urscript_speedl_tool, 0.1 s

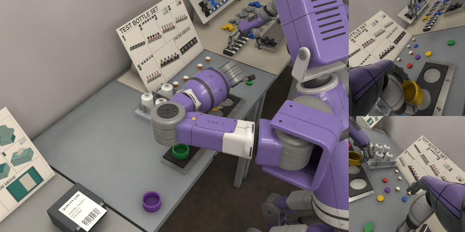R 285 761 1195, 0 100 0, -99 0 10, 96, tips 15 -12 123, 24 105 124, 6 106 125, -10 40 66. L 148 841 953, 0 100 -1, 36 -1 -93, 51, tips 15 -12 125, 24 -77 125, 7 -78 126, -10 -43 56. Base. Camera 922, -1 70 72, 100 1 0

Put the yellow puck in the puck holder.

speedl(in_tool([0.000, 0.000, 0.000, 0.00, 0.00, 0.00]), a=5) # right
rq_move(0) # right
set_thumb([0.000, 0.000, 0.000]) # right
set_index([0.000, 0.000, 0.000]) # right
set_middle([0.000, 0.000, 0.000]) # right
set_ring([0.000, 0.000, 0.000]) # right
speedl(in_tool([0.013, -0.003, 0.078, 0.03, -0.02, 0.05]), a=5) # left
rq_move(159) # left
set_thumb([0.000, 0.000, 0.000]) # left
set_index([0.000, 0.000, 0.000]) # left
set_middle([0.000, 0.000, 0.000]) # left
set_ring([0.000, 0.000, 0.000]) # left
set_base([0.000, 0.000, 0.00])
